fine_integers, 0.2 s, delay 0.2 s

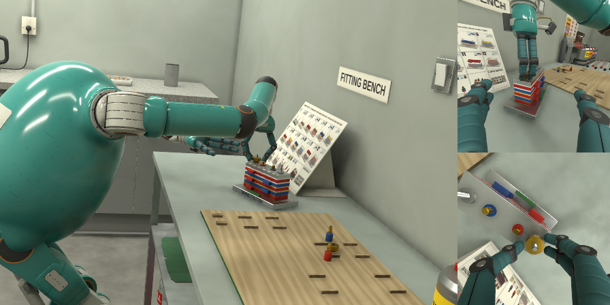R 631 -83 126, 0 0 -100, -69 72 0, 31, tips 0 -24 146, 12 24 147, -12 24 147. L 556 10 129, 42 -90 -9, -91 -42 0, 126, tips 0 75 145, 12 -74 147, -12 -74 147. Base. Camera -487 -1551 583, 55 80 -24, 84 -54 11
63065,-8310,12603,11689,-29120,-19,3090,0,-2397,14556,1151,2414,14687,-1152,2393,14692,55560,966,12892,16013,-10244,14655,12610,0,7511,14546,1152,-7406,14655,-1151,-7406,14655,0,0,0

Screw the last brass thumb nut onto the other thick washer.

63063,-8315,12899,11671,-29123,-17,3662,0,-2823,14549,1151,2614,14687,-1152,2616,14683,55562,965,12895,16013,-10244,14656,12610,0,7513,14545,1152,-7409,14653,-1152,-7409,14653,-11,-14,-1
